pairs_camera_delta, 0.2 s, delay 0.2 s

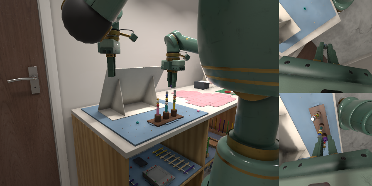R 160 -41 804, 0 98 22, 61 18 -77, 14. L -105 -74 618, 0 97 23, -10 22 -97, 12. Base. Camera 1142, 0 -97 -23

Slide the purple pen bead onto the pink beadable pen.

R: position x=-56 y=+14 z=-17 rotation rx=+0.2 ry=+0.0 rz=+0.1 grip=-3 | L: position x=+0 y=+0 z=+0 grip=-3 | base forward=+0 left=+0 turn_left=+0.0
